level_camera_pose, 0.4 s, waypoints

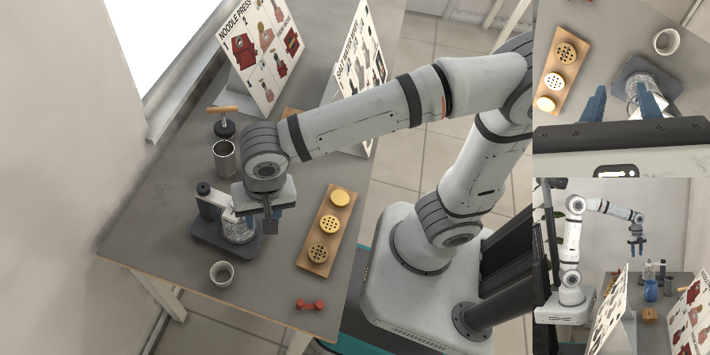R 1 619 328, 0 100 0, -98 0 -21, 42. Base. Camera 794, 1 82 58, 100 -1 0
R500655332500600500402500479042 B500500500

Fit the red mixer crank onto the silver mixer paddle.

R510658322500600500421500439042
